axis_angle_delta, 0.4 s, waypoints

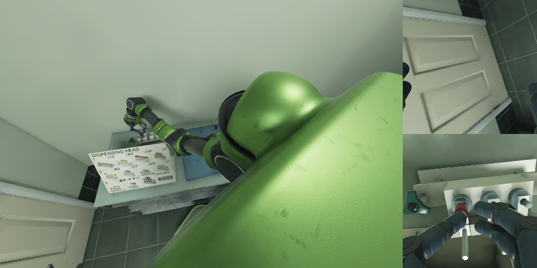R 728 -230 187, -4 -4 -100, -61 -79 6, 8, tips 0 -13 145, 12 13 146, -12 12 146. L 427 422 110, 68 18 -71, -68 -18 -71, 126, tips 0 75 145, 12 -74 147, -12 -74 147. Base. Head -52 55. Camera 79 -57 919, 35 -45 -82, -79 -61 0

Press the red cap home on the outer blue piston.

right position: -0.3 -0.1 -0.3; rotation: -0.25 0.97 0.04 0.1; gripper: 0.8; thumb: 0.0 -0.1 0.0; index: 0.0 -0.2 0.0; middle: 0.0 0.0 0.0
left position: 0.0 0.0 0.0
base: 0.0 0.0 0.0
head: 0.1 0.0
